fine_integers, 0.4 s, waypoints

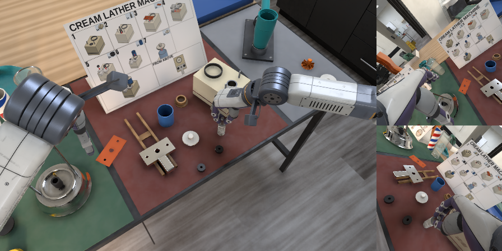R 574 -268 79, 0 0 -100, 87 50 0, 4, tips 15 38 125, 24 58 125, 6 57 126, -10 40 66, -22 39 59. L 604 103 309, 0 0 -100, -100 0 0, 96, tips 15 12 123, 21 -106 124, 4 -106 125, -13 -107 122, -28 -104 102. Camera 227 82 794, 45 -29 -84, -54 -84 0
57389,-26768,7866,15724,27169,54,422,1536,3818,12452,2360,5827,12543,622,5654,12554,-997,4002,6577,-2159,3910,5949,60403,10302,30882,22219,-22196,-3,9600,1502,1196,12309,2112,-10564,12425,397,-10617,12530,-1256,-10692,12154,-2816,-10435,10223

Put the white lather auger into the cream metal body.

57372,-26811,8637,15724,27169,53,0,1611,5036,12099,2270,5314,12361,611,5014,12348,-994,3998,6148,-2010,4016,5440,60394,10294,30899,22221,-22197,9,9600,1502,1196,12309,2112,-10563,12425,397,-10617,12531,-1256,-10692,12153,-2816,-10435,10223
